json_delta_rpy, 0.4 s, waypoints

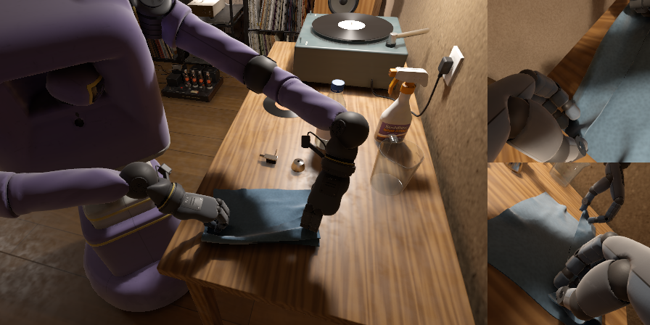R 512 192 15, 10 14 -99, 56 81 17, 0, tips 17 37 104, 26 48 106, 7 48 106. L 624 382 43, -4 3 -100, -57 82 5, 21, tips 17 -22 106, 26 -58 107, 7 -58 107. Camera 883 88 566, -65 33 -69, 48 87 -4

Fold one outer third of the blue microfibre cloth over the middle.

{"right": {"position": {"x": -0.1, "y": -0.5, "z": -4.1}, "rotation": {"roll": -0.3, "pitch": 0.3, "yaw": -0.3}, "grip": 0.02, "thumb": {"thumb_x": -0.3, "thumb_y": -5.3, "thumb_z": 1.2}, "index": {"index_x": 0.0, "index_y": -0.6, "index_z": 0.0}, "middle": {"middle_x": 0.0, "middle_y": 0.2, "middle_z": -0.2}}, "left": {"position": {"x": -0.7, "y": 2.5, "z": -18.0}, "rotation": {"roll": 2.0, "pitch": 1.8, "yaw": -1.0}, "grip": 0.00, "thumb": {"thumb_x": 2.0, "thumb_y": -23.7, "thumb_z": -8.2}, "index": {"index_x": 0.0, "index_y": 18.3, "index_z": -7.1}, "middle": {"middle_x": 0.0, "middle_y": 11.3, "middle_z": -3.2}}}
